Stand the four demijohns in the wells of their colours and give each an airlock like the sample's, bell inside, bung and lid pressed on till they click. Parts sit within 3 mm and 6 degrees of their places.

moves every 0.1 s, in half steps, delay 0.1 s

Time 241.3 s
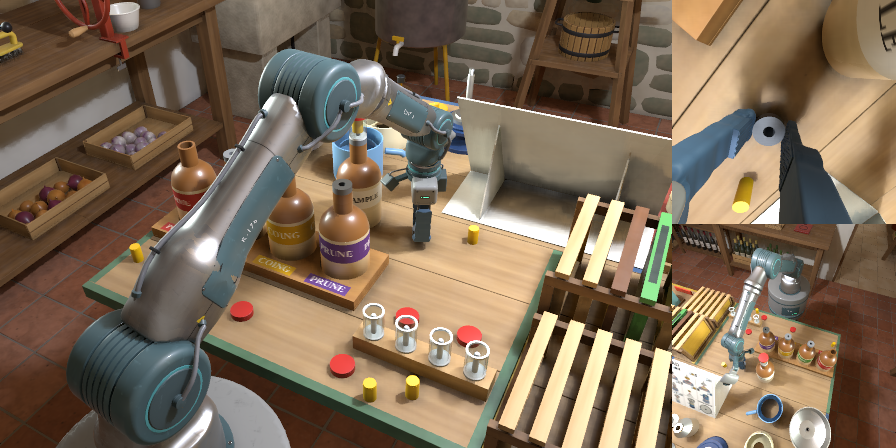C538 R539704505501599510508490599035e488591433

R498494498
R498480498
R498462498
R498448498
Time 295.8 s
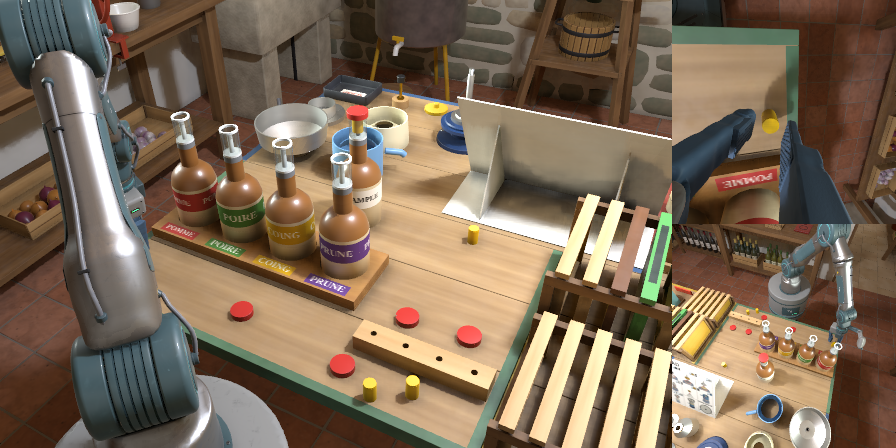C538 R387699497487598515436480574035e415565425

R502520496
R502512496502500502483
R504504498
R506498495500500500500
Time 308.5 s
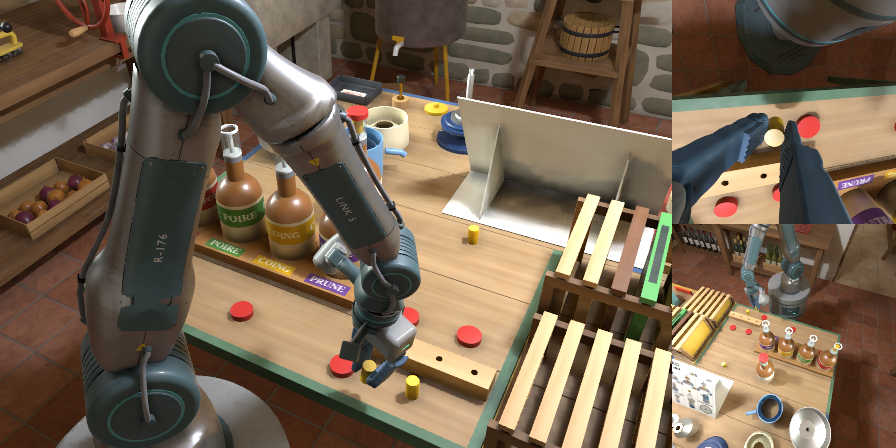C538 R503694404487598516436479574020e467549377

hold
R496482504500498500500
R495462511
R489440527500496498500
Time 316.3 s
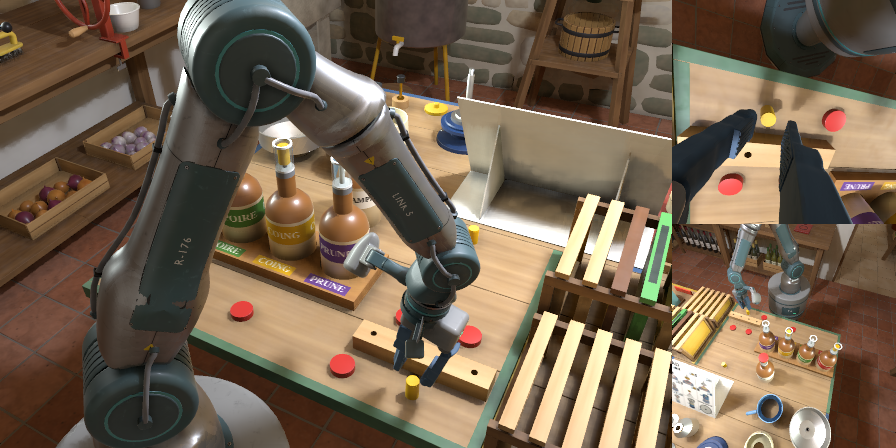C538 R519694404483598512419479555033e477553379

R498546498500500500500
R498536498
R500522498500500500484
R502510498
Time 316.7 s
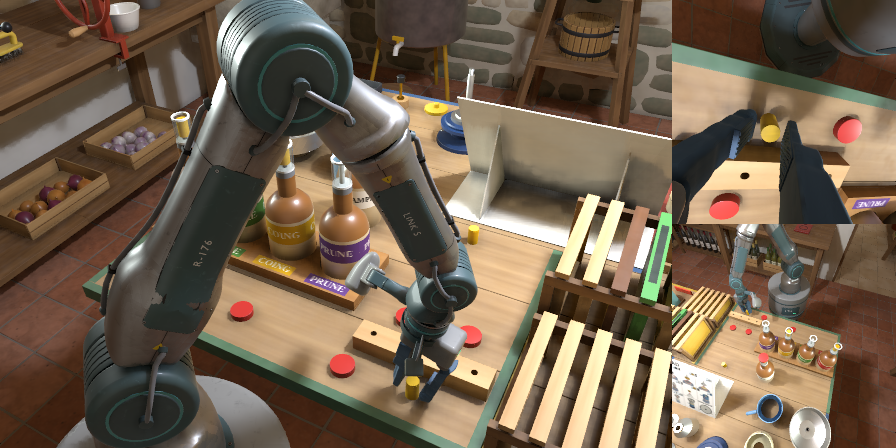C538 R519703404483598512419479555033e484557381

R502502496
hold
R498498498500500500492
hold
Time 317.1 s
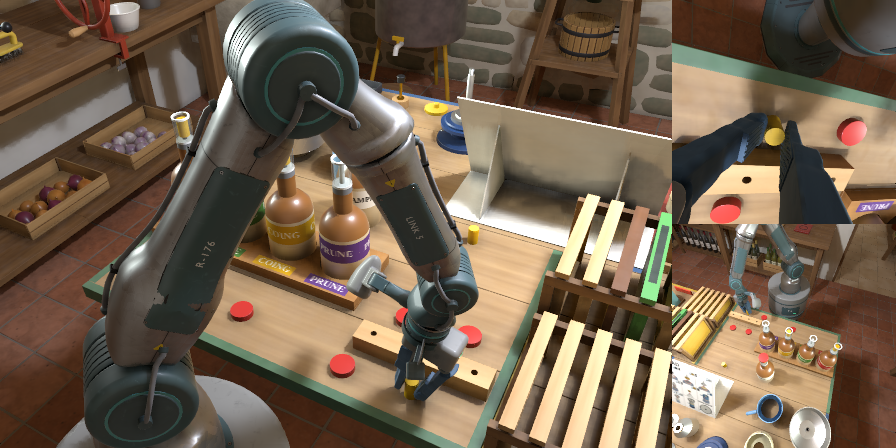C538 R520704403483598512419479555021e486558381

R498488500
R498472498
R498456498500500500504
R500448498
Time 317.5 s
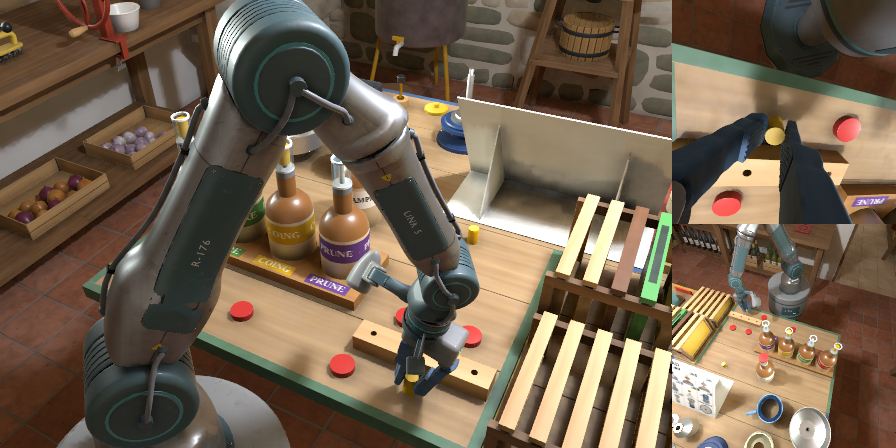C538 R520700403483598512419479555020e484557381

R500458498
R498480498
hold
R498498500
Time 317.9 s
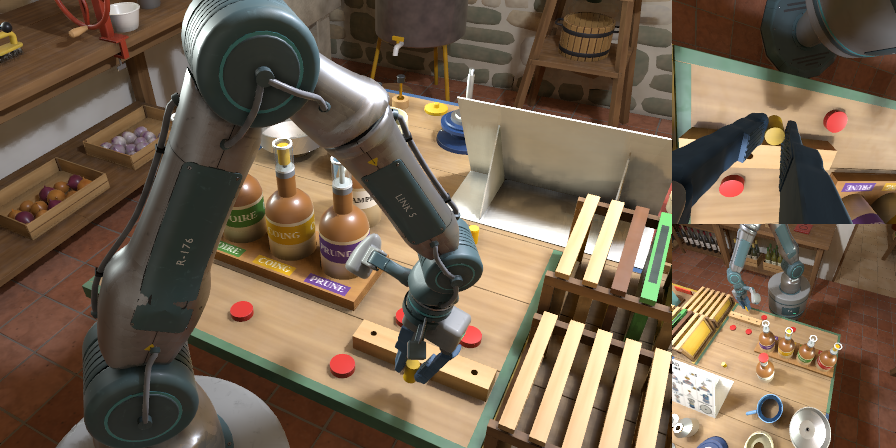C538 R520694403483598511419479555020e478553379

hold
hold
hold
R498480498
R496458502500500498500
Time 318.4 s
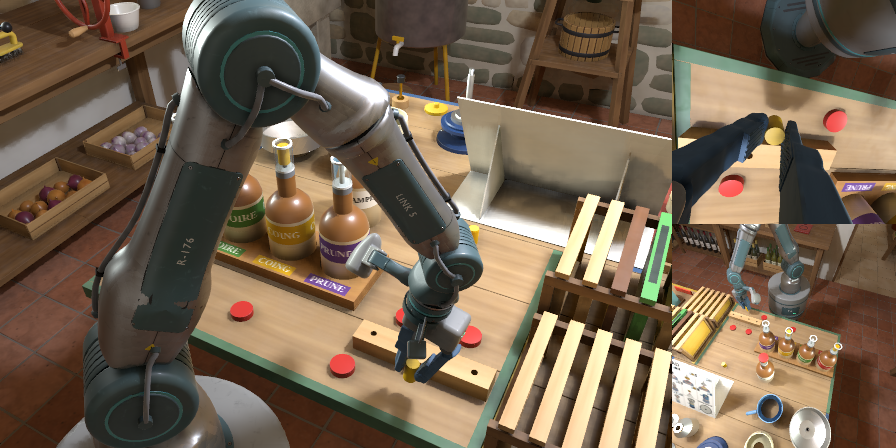C538 R520693404482598511419479555020e478553379

R493434513
R491418525500500498500
R488410539
R483412552500500498500
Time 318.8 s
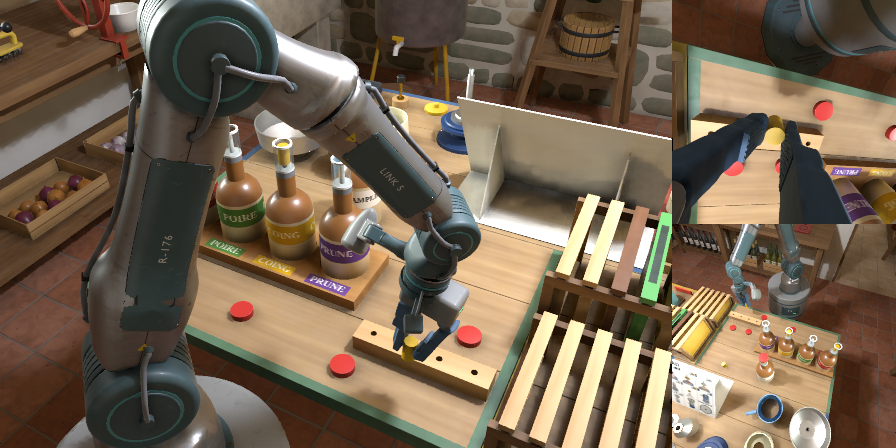C538 R519681406484598511419481555020e467549376

R479420565
R476428573500500500500
R476436579500500500500
R475440581500500498500
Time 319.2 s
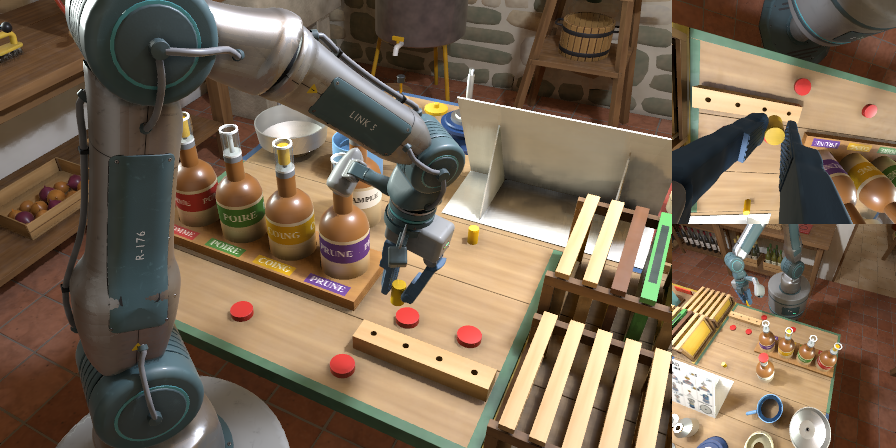C538 R515663420486599510419483556020e455546376

R473442583
R473442585500500498500
R473444585
R473444585
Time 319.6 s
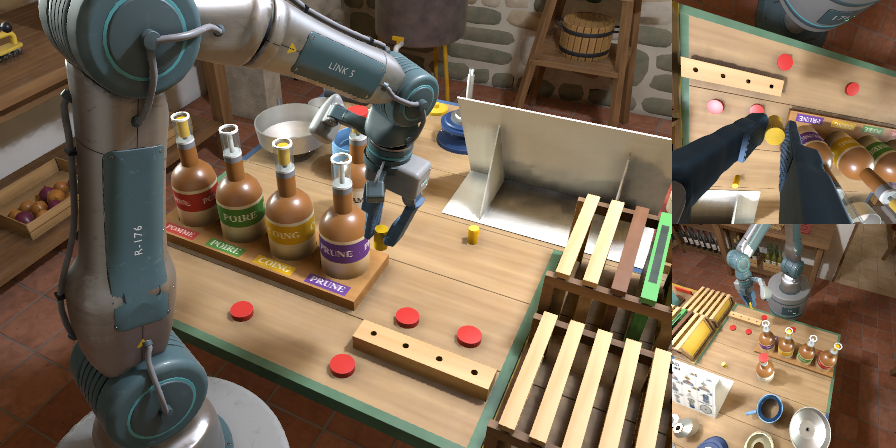C538 R509651438488599508418486556020e451545378

R473444585502500498500
R473444585500500498500
R471444586
R473448585500498500500
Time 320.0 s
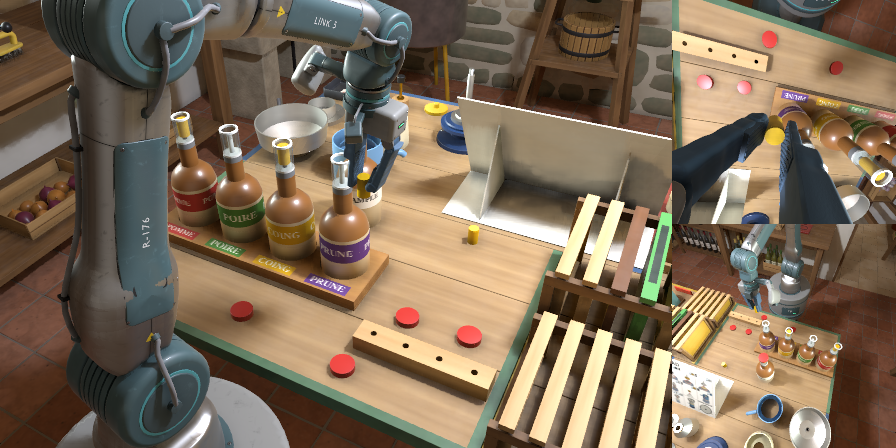C538 R504639457490599507418488556020e451546383

R475456583502498498500
R474470579502500498500
R480492556
R487510532
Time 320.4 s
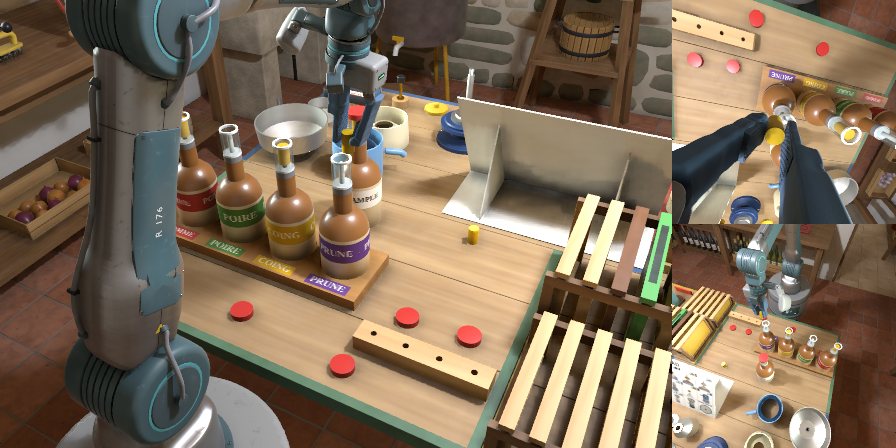C538 R498630475491599506418489556020e453548392

R495510511
R498502502
hold
R498498498
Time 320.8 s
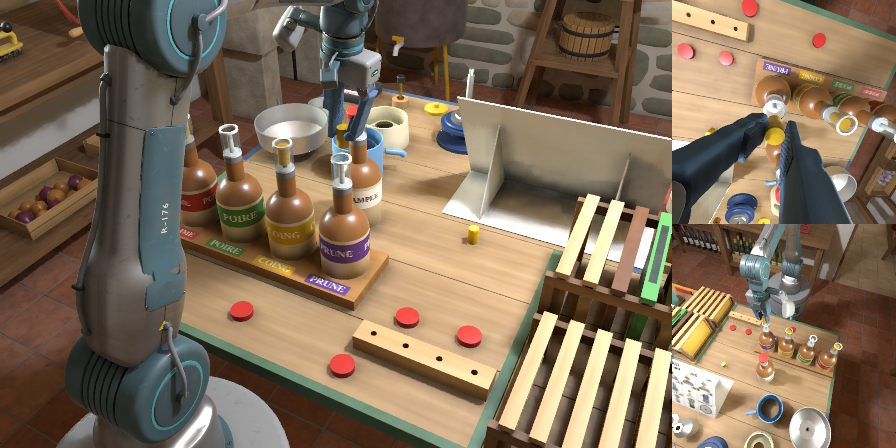C538 R497632480491599507418488556020e454550395

hold
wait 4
R493506493
R491514487500500498500
R491518487
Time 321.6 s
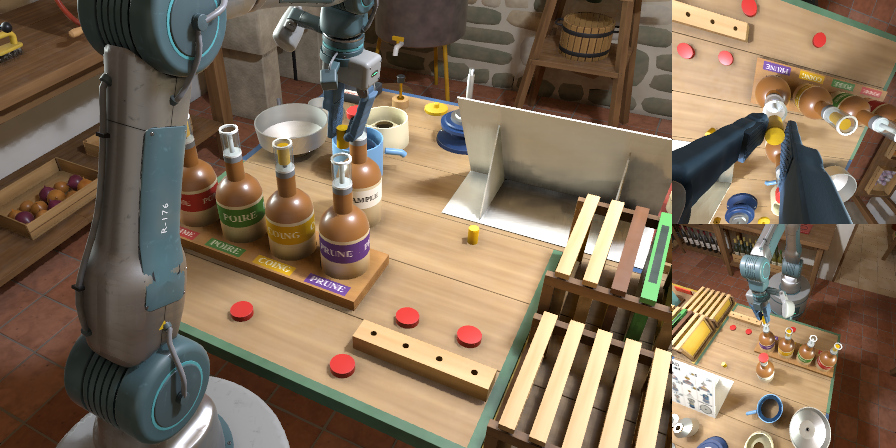C538 R497633479491599507418488556020e454549395

R493516493
R496514496
R498514498500500500507
R496518498
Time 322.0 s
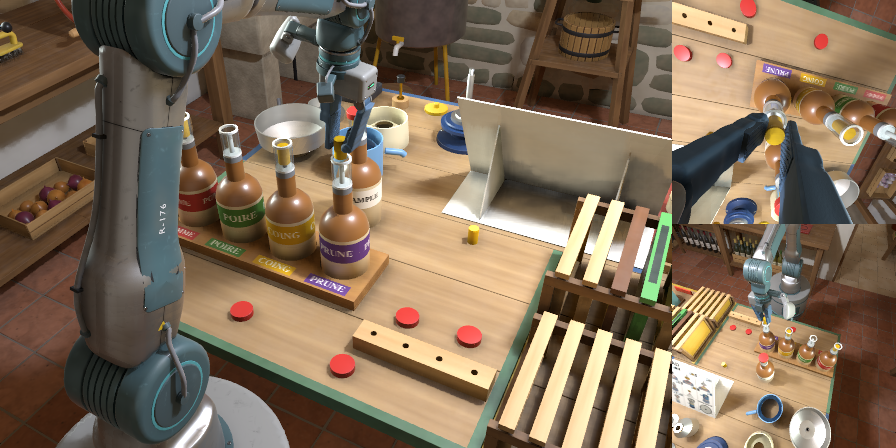C538 R496637478492599507418489556020e453549395

R496522498
R496514498
R498504498500500500515
R498498498500500500513
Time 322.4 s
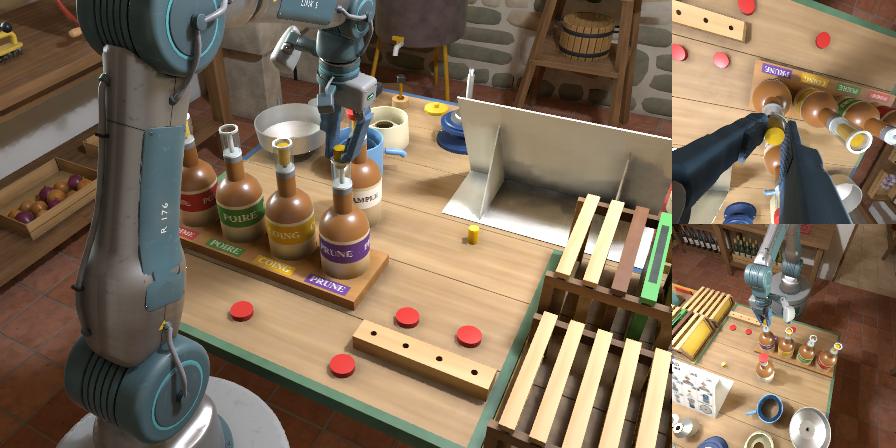C538 R495641478491599507418489556021e454550395

hold
hold
hold
hold
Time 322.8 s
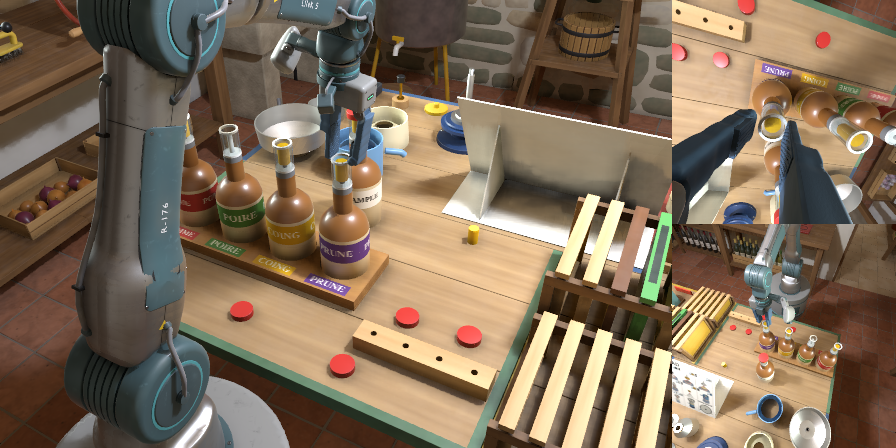C538 R495641478491599507418489556034e454550396

R502482500
R512468503
R539472512500502500500
R566486519500506502500
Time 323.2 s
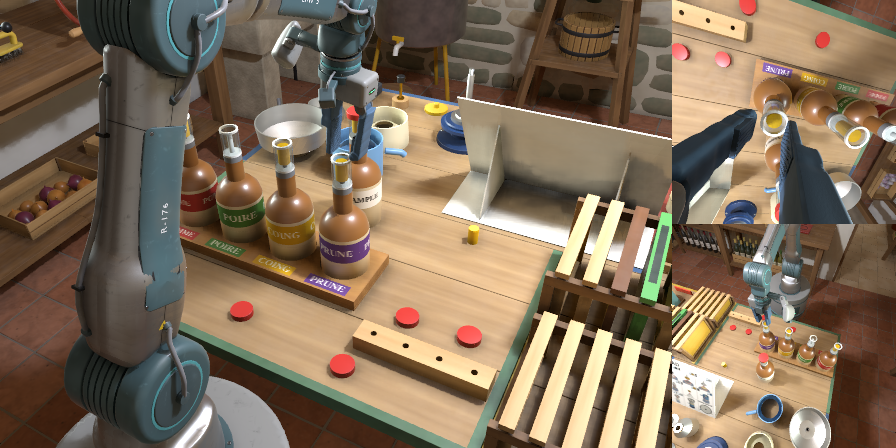C538 R496639478491599507418489556034e454550396

R587502525502508502500
R594514528502508502500
R594520528502510502500
R594524528502512502500
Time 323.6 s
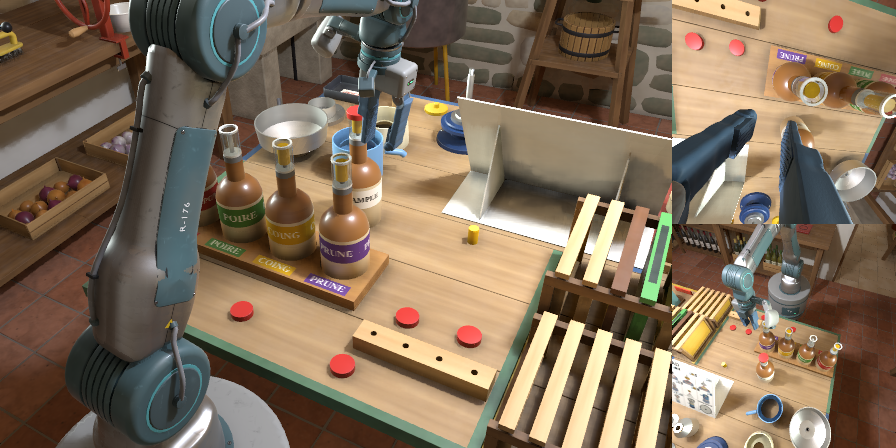C538 R514638484490599508421487560034e464556404

R593524526504512502500
R594526528504510502500
R590530529504510502500
R587538527504512502500
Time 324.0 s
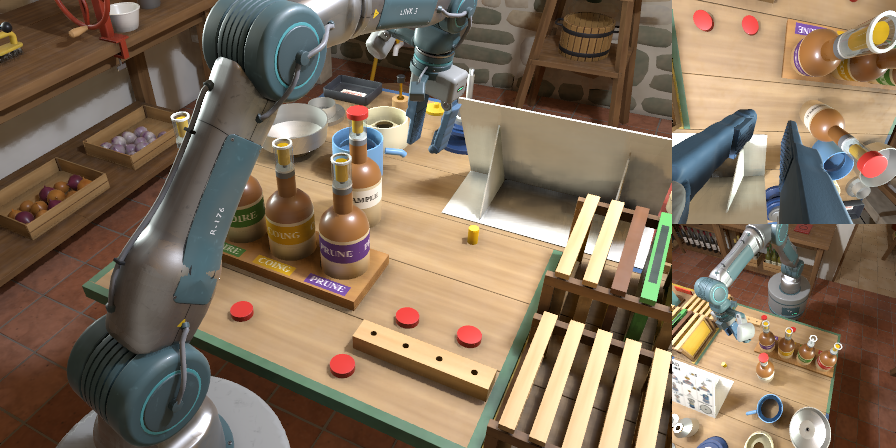C538 R535644490488599510426484566034e479567414

R583548523504512502500
R575560522504510502500
R560572520504510502500
R548584515504508500500
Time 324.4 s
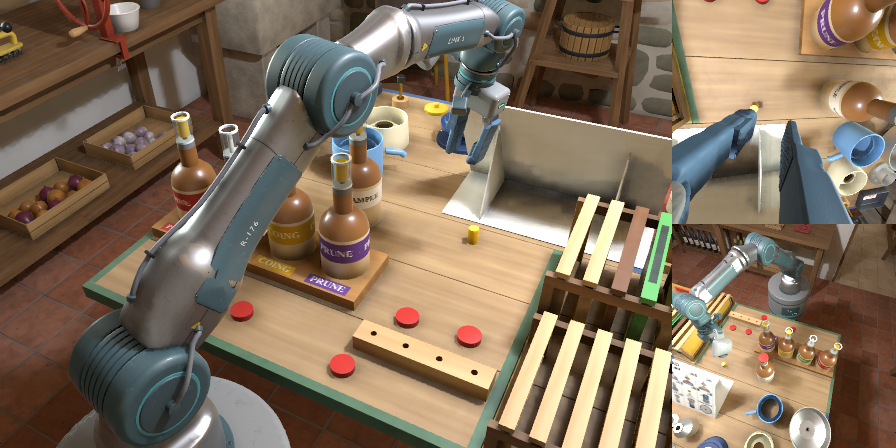C538 R553655496486598513433481571034e494584422

R533592509502506500500
R519596504
R506596501502502498500
R500588500
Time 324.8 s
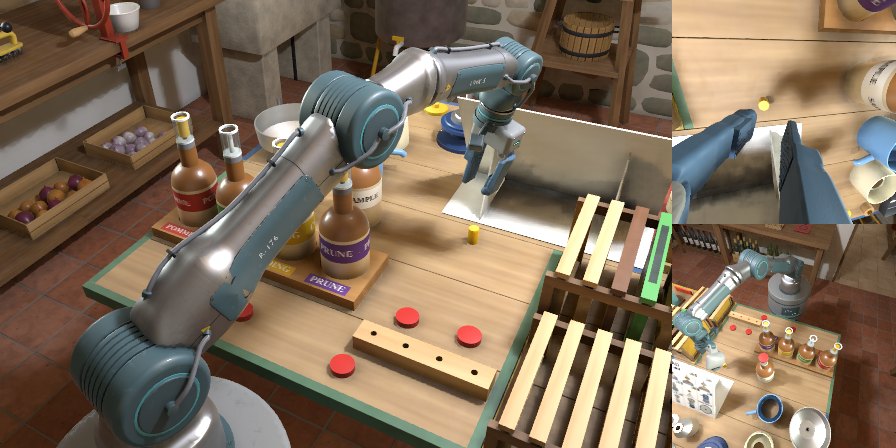C538 R562675499486598515436479574034e501597426

R496568498
R496546498
R498522498
hold
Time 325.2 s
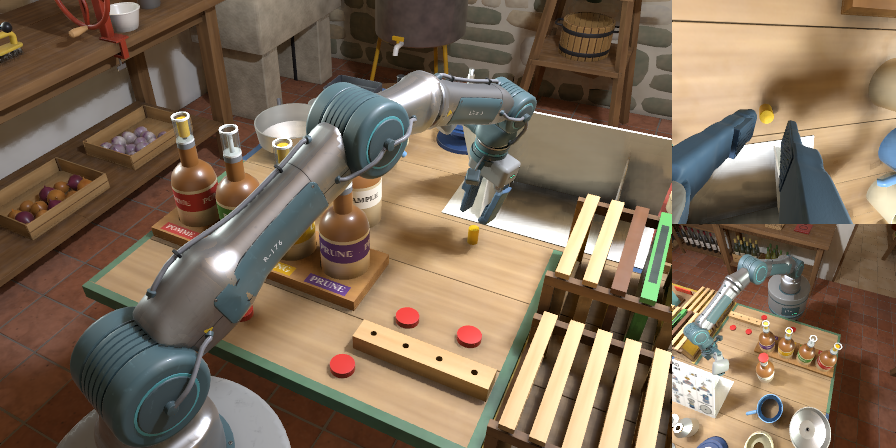C538 R562691499486598516436479574034e503601427

hold
hold
hold
R498512496
